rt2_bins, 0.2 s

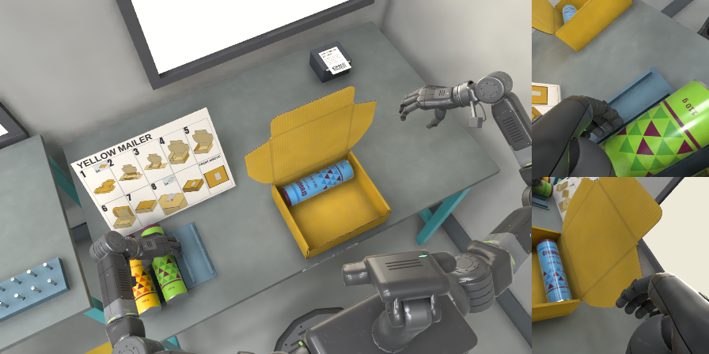R 460 -434 1073, 12 13 -98, 70 70 17, 60, tips 15 9 124, 21 84 125, 4 84 126, -12 85 122, -28 87 109. L 497 379 837, 0 7 -100, -1 100 7, 75, tips 15 -2 125, 21 -92 125, 4 -92 125, -13 -92 122, -27 -93 108. Base. Camera -20 232 2112, 44 -18 -88, -44 -90 -4

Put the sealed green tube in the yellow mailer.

0 128 128 128 128 128 128 96 128 128 128 128 128 128 128 128 128 128 128 128 128 128 128 128 128 122 128 128 128 54 128 128 128 128 128 128 128 128 128 128 128 128 128 128 128 128 128 128
